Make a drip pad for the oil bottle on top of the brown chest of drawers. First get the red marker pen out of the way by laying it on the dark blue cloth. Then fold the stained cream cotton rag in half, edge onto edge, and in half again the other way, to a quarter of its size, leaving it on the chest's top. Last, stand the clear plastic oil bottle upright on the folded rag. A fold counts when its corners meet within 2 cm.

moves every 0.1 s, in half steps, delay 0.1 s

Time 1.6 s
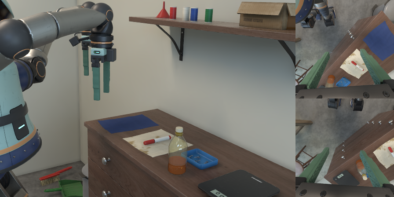C516 R469571500500600500518500598080e427524443 L447571581501600500519500598080e397526629

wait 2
L502500504498498499500
L509500508494494499500
L515500513492490498500
L519500520490486497500e492520514
L524502523486482497500e490526517
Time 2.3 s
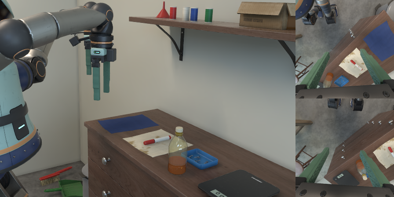C516 R469571500500600500518500598080e427524443 L450572584503600495512505599080e397529632

L530506528481480496500e493534521
L534510533481478496500e496542523
L538516538479474497500e498550524
L540522539478474499500
L545530539477472501500
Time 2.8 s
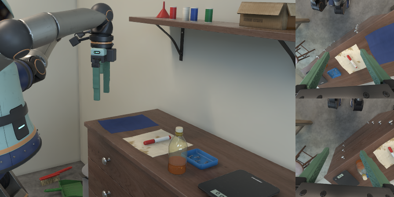C516 R469571500500600500518500598080e427524443 L460575592508597476491525596080e396542638

L549540539477472503500e514562520
L551548536478474506500e523564516
L551556527479476509500e528566511
L555566517481478510500e536564506
L557572509484480512500e544560500
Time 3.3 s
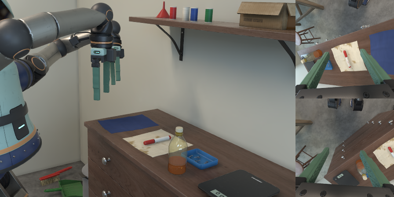C516 R469571500500600500518500598080e427524443 L474589600510590458467543584080e403560642

L556578499488482514500
Re500502500 L555580488494486515500e555552488
L556578479498488515500e563544483
L558576471501490514500e567536476
L555576467506494515500e570524470
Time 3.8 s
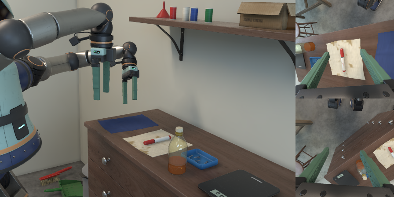C516 R469571500500600500518500598080e427524443 L488608597504588453452543576080e415571639

L549564470512496511500e564516467
L547556469517498510500e562508464
L545550473520498509500e561500461
L544538479522498506500e557492461
L541528484524498502500e548484463
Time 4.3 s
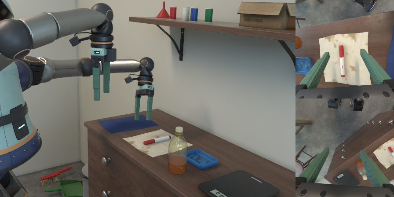C516 R469571500500600500518500598080e427524443 L502624589495594468446525580080e436574628

L538520489523500499500e543480465
L539512497524500498500e535480467
L536506502524498495500e533478470
L532500504521498496500e526478474
L528496507521500496500e522480473
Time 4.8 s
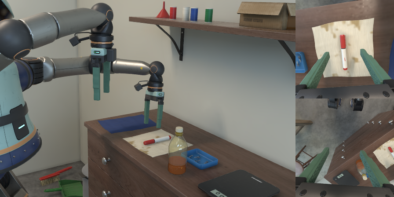C516 R469571500500600500518500598080e427524443 L512627588497599487445509583080e445570620

Re500498500 L524494507518500496500e516482479
L518494505514498496500e508486486
L513494505508498498500e506490490
L505496503504500498500
L502498501
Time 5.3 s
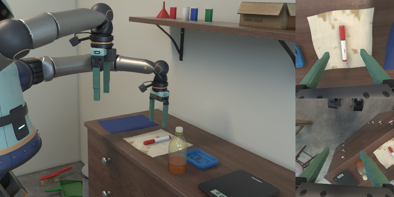C516 R469571500500600500518500598080e427524443 L517625589500600500445500583080e449565615

L500500500500500500500
hold
hold
L501522498500500500462
L501546494
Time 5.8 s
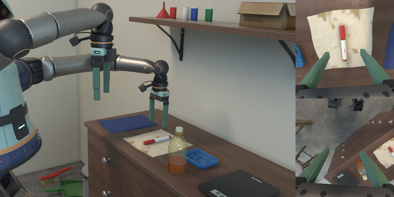C516 R469571500500600500518500598080e427524443 L517626589500600500445500583080e450565615

L501560494500502500500
L502562497
L501556498
L500542500
L500522500
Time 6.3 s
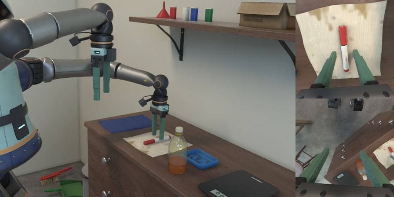C516 R469571500500600500518500598080e427524443 L517641588500600500445500584042e451571613

hold
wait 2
L500502500
L500506500
L500510500
L500512500
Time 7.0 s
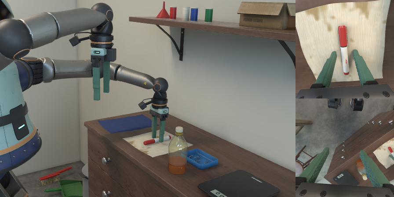C516 R469571500500600500518500598080e427524443 L517644588500600500445500584042e451573613

L500512500
L500512500
L500512500
L500500500
hold
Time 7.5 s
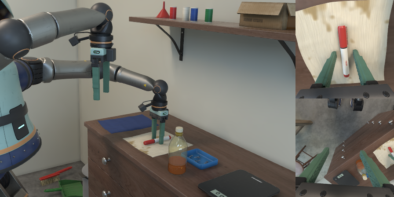C516 R469571500500600500518500598080e427524443 L517646588500600500445500584042e451573613

hold
hold
hold
hold
L499498502
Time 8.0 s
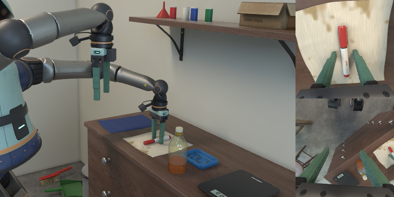C516 R469571500500600500518500598080e427524443 L517645588500600500445500584042e451573613

L500496500
L500496500
hold
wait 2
R500500500500500500460 L500500500502500501468
R500500500500500500460
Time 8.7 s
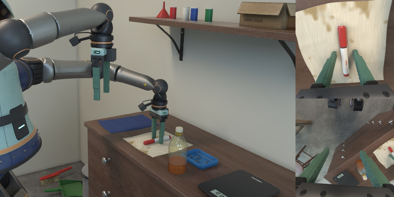C516 R469571500500600500518500598080e427524443 L517645588500600500445500584042e451573613

R500500500500500500460 L501500498500500500500
hold
L500500500
hold
hold
